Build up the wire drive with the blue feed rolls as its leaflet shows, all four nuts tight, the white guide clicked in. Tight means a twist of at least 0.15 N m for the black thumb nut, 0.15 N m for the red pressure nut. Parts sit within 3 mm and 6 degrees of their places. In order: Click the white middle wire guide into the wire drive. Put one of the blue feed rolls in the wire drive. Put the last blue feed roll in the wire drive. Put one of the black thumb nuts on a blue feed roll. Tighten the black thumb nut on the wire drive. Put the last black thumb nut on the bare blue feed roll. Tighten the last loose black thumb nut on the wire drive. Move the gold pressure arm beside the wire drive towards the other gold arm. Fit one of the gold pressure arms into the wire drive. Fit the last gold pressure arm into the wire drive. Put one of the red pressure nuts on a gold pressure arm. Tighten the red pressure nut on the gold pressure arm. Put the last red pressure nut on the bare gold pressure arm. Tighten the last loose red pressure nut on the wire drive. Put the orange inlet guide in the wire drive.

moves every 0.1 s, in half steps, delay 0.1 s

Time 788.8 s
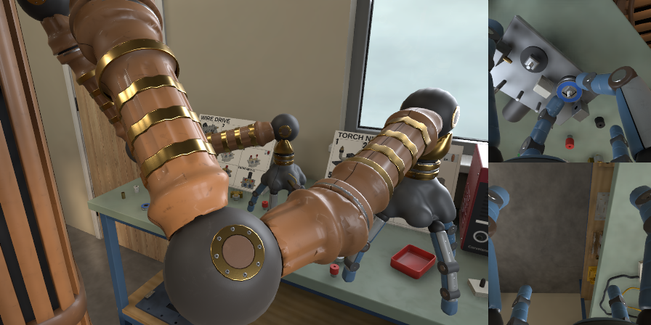C520 R571599383500600500596500527195t500390679i609500679m500609679r391500679e492548317 L526629479501600499446500416031t500526678i616500677m500475678r384500677e422574488

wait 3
Lt500490495m500512494
Lt500496498m500505498
L498498500t500501500m500499500
Lt500501500m500499500
Lt500502500m500498500
Lt500502500m500498500
Lt500505500i504500498m500495500r496500498
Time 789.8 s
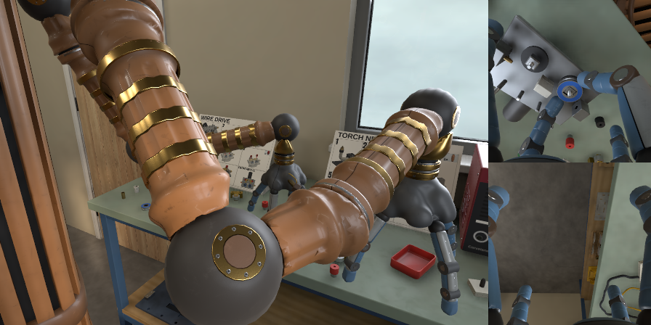C520 R571599383500600500596500527195t500390679i609500679m500609679r391500679e492548317 L526629479501600499446500416036t500529679i616500677m500473678r384500677e422574488

Lt500507500i516500492m500492500r484500491
Li520500488r483500490
Li519500488m500495501r484500490
Li515500489r485500490
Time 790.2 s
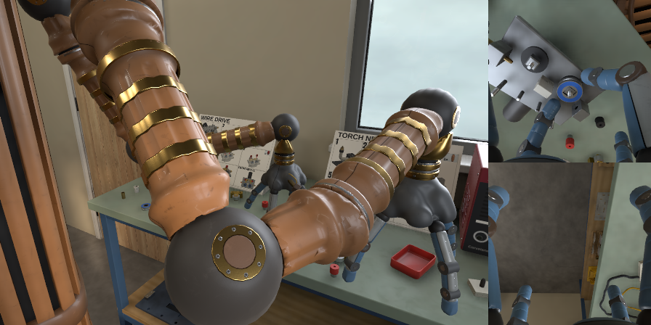C520 R571599383500600500596500527195t500390679i609500679m500609679r391500679e492548317 L526629479501600499446500416050t500536679i632500668m500466678r370500669e422574488

Li510500492r488500491
Li506500495m500499500r491500493
Li504500497
L498496500
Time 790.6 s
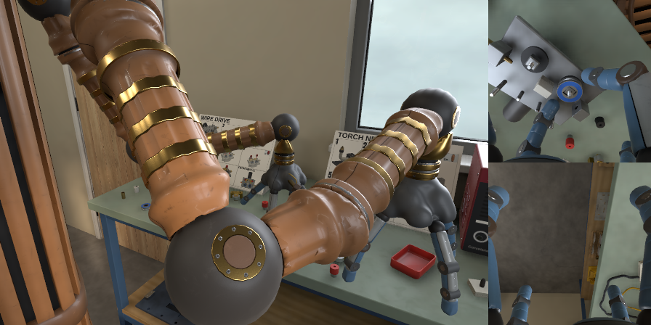C520 R571599383500600500596500527195t500390679i609500679m500609679r391500679e492548317 L526629479501600499446500416052t500536679i644500659m500464679r356500660e422574488

L498478500
L493458503
L465448511500496498500
L428450524500490498500
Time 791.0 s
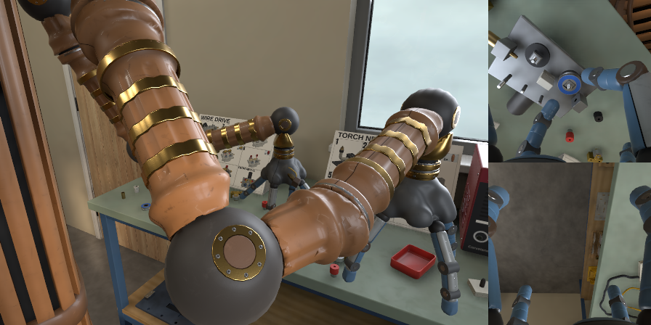C520 R571599383500600500596500527195t500390679i609500679m500609679r391500679e492548317 L526625479501600499446500416053t500536679i646500657m500464679r354500658e422574488

L397470536500484498500
L380492545500480498500
L375508550500480500500
L378514554500480500500
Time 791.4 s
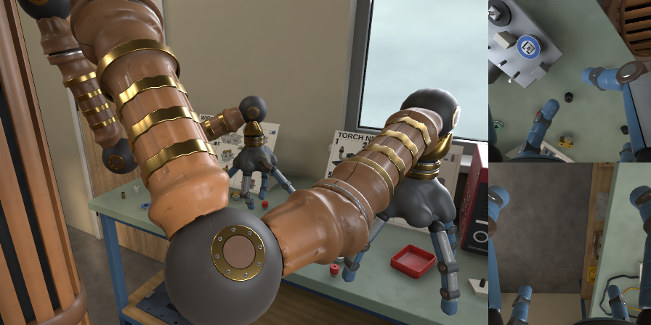C520 R571598383500600500596500527195t500390679i609500679m500609679r391500679e492549317 L503618488505600499457501410053t500536679i646500658m500464679r354500658e404581487

L380516555502480502500
L381516553502480502500
L381514553502478502500
L379512550499478504500
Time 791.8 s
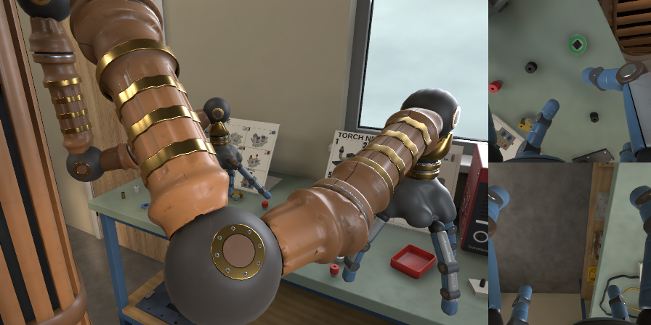C520 R571599383500600500596500527195t500390679i609500679m500609679r391500679e492548317 L477621499505600500471501404053t500536679i646500658m500464679r354500658e379585483

L377510552499480504500
L378510556501480504500
L380512559501480504500
L382514557501480504500
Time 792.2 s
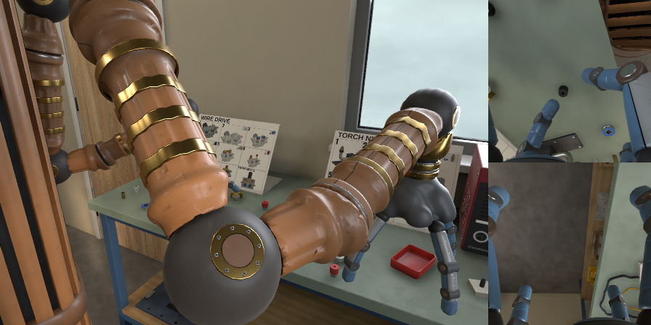C520 R571599383500600500596500527195t500390679i609500679m500609679r391500679e492548317 L451623511504600500486500401053t500536679i646500658m500464679r354500658e358584475

L380514555501480504500
L379514552501480504500
L379516552499480504500e440476463
L383522553501480504500e448476465
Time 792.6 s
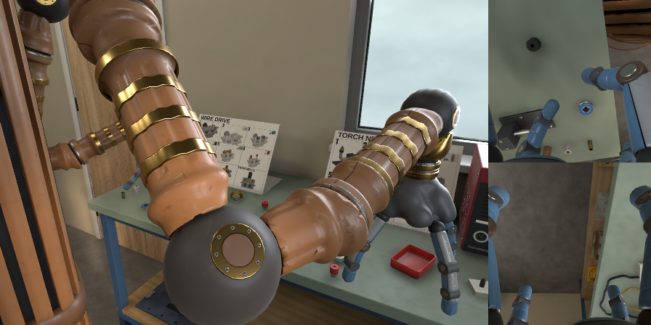C520 R571599383500600500596500527195t500390679i609500679m500609679r391500679e492548317 L425626523502600500501500400053t500536679i646500658m500464679r354500658e342580466

L398538550502482502500e460480465
L414552541502484502500
L446552525
L478542508
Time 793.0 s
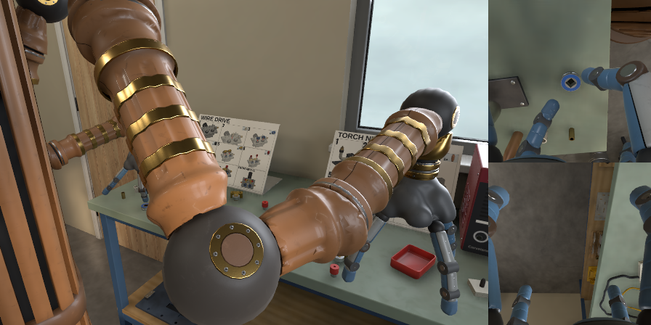C520 R571599383500600500596500527195t500390679i609500679m500609679r391500679e492548318 L404635533500600500514500401053t500536679i646500658m500464679r354500658e333575458

L494524501
L496508497
hold
L498500500
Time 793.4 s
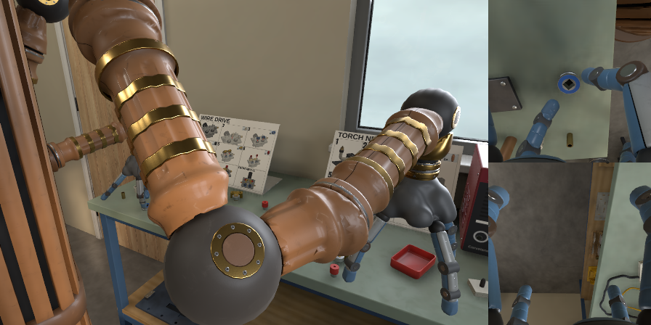C520 R571599383500600500596500527195t500390679i609500679m500609679r391500679e493548318 L403640533500600500514500401053t500536679i646500658m500464679r354500658e332574457

hold
hold
L498502502
L498506502
L496510501
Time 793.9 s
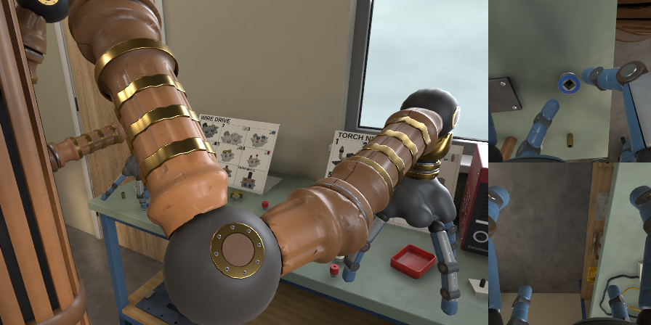C520 R571599383500600500596500527195t500390679i609500679m500609679r391500679e493548318 L403640533500600500514500401053t500536679i646500658m500464679r354500658e332574457

L496510501
L498510502
L498512502
L498512502
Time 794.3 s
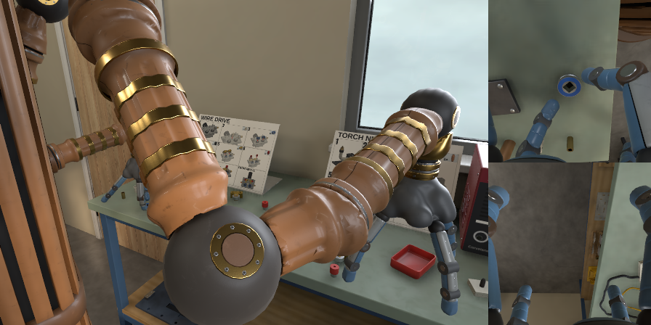C520 R571599383500600500596500527195t500390679i609500679m500609679r391500679e492548318 L403642533500600500514500401053t500536679i646500658m500464679r354500658e332574457

L496510499
L496510499
L498510500
L498510500
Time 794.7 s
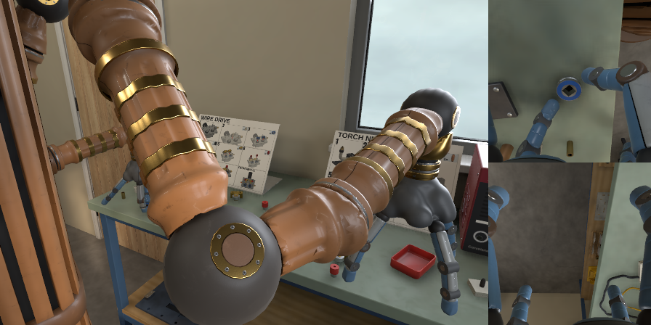C520 R571599383500600500596500527195t500390679i609500679m500609679r391500679e493548318 L402645533500600500514500401053t500536679i646500658m500464679r354500658e332574457

L498508500
L498500500
hold
L498500502
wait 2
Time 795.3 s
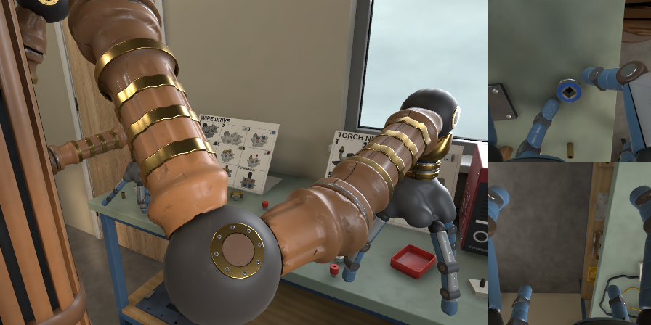C520 R571599383500600500596500527195t500390679i609500679m500609679r391500679e493548318 L403646533500600500514500401053t500536679i646500658m500464679r354500658e332574457

hold
Lt500498500m500502500
Lt500495500m500505500
hold
Lt500495500m500505500
Lt500495500m500505500
Lt500495500m500505500
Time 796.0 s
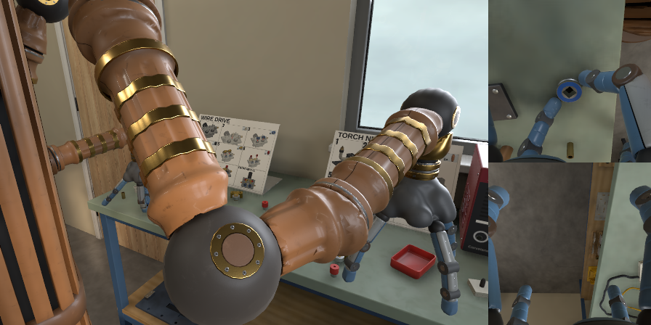C520 R571599383500600500596500527195t500390679i609500679m500609679r391500679e493548318 L403646533500600500514500401041t500530679i646500658m500469679r354500658e332574457

Lt500495500m500505500
Lt500495500m500505500
Lt500498499m500503499
Lt500494497i498500502m500510495r502500502
Lt500490494i494500505m500516491r506500505
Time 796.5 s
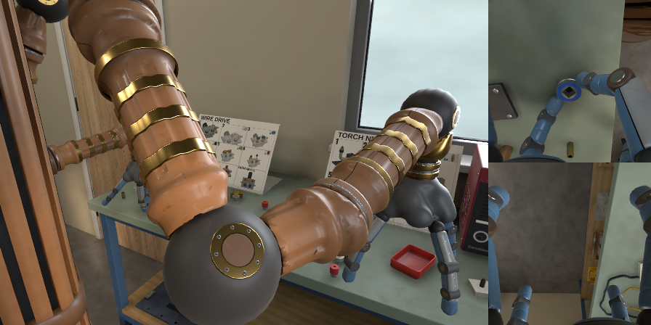C520 R571599383500600500596500527195t500390679i609500679m500609679r391500679e493548318 L403645533500600501514501401034t500526679i646500658m500473680r354500658e332574457

Lt500488493i491500508m500518490r510500508
Lt500488494i492500507m500518491
Li492500506r508500506
Li492500506r508500506
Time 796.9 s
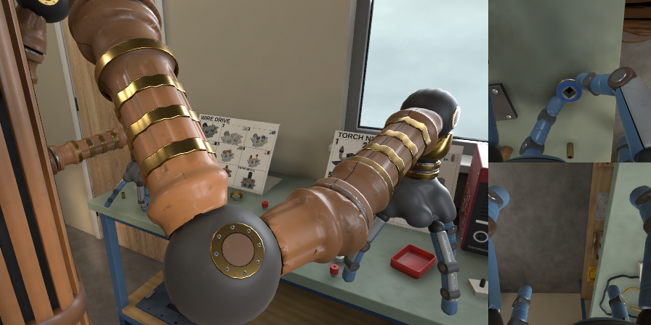C520 R571599383500600500596500527195t500390679i609500679m500609679r391500679e493548318 L402646533500600500514500401031t500525678i638500665m500474678r364500665e332574457

Li494500504r508500505
Lr508500505
hold
L498490500i497500502r506500504
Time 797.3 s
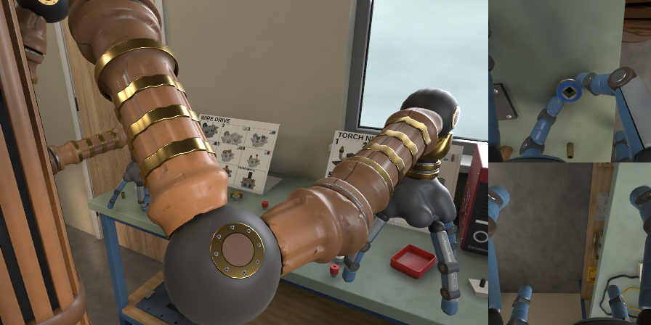C520 R571599383500600500596500527195t500390679i609500679m500609679r391500679e492548318 L403646533500600500514500401031t500525678i629500671m500474678r373500672e332574457

L503472496i495500503r505500503
L521456488498504500500
L552446474498508500500t500488494i498500501r501500500
L582446460500510498500i498500501
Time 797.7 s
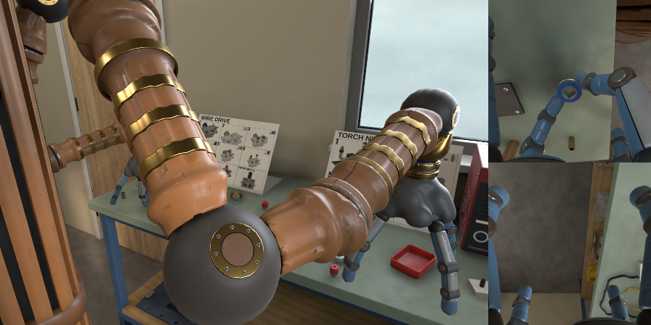C520 R571599383500600500596500527195t500390679i609500679m500609679r391500679e493548318 L406639531500600500512500401031t500525678i625500673m500474678r379500675e332575457

L600456451500512498500r501500500
L607468447498514500500i498500501r503500501
L609474449498516498500
L609474449498516498500i498500501r504500501
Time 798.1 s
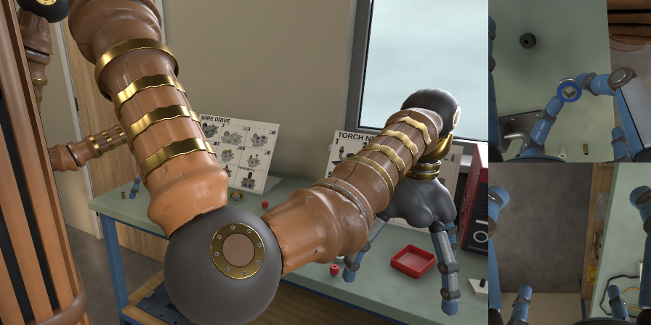C520 R571599383500600500596500527195t500390679i609500679m500609679r391500679e493548318 L429630520501600500502500400031t500525678i623500674m500474678r381500676e341579464

L609474449498514498500
L611474449498514498500
L611476449499514496500
L611480449499514496500
